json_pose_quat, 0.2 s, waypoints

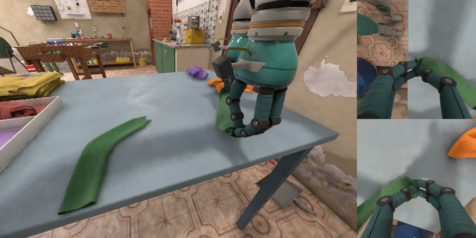R 532 -310 78, 0 0 -100, 50 -87 0, 0, tips 0 -7 143, 12 8 145, -12 8 145. L 346 -205 78, -2 0 -100, 100 0 -2, 0, tips 0 7 143, 12 -7 145, -12 -8 145. Base. Head -17 34. Camera 193 -26 233, 79 -24 -57, -30 -95 0
{"right": {"position": [0.532, -0.310, 0.078], "rotation": [0.002, 0.966, 0.257, 0.000], "gripper": 0.000, "thumb": [0.000, -0.007, 0.143], "index": [0.012, 0.008, 0.145], "middle": [-0.012, 0.008, 0.145]}, "left": {"position": [0.346, -0.205, 0.078], "rotation": [0.009, -0.707, -0.708, 0.008], "gripper": 0.000, "thumb": [0.000, 0.007, 0.143], "index": [0.012, -0.007, 0.145], "middle": [-0.012, -0.008, 0.145]}, "base": [0.000, 0.000, 0.000], "head": [-0.301, 0.601]}

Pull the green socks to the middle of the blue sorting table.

{"right": {"position": [0.532, -0.306, 0.082], "rotation": [0.002, 0.966, 0.258, -0.001], "thumb": [0.000, -0.004, 0.142], "index": [0.012, 0.005, 0.144], "middle": [-0.012, 0.005, 0.144]}, "left": {"position": [0.345, -0.201, 0.083], "rotation": [0.011, -0.707, -0.707, 0.009], "thumb": [0.000, 0.004, 0.142], "index": [0.012, -0.004, 0.144], "middle": [-0.012, -0.005, 0.144]}, "head": [-0.300, 0.599]}
